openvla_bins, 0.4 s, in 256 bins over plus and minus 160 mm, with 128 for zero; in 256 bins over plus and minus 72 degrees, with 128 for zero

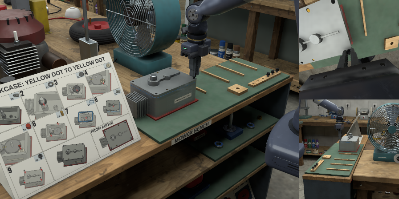R 167 -102 1275, 0 88 48, 75 -31 58, 12. Base. Camera 653, 0 -88 -48

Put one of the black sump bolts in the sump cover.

128 131 129 128 128 128 0 128 128 128
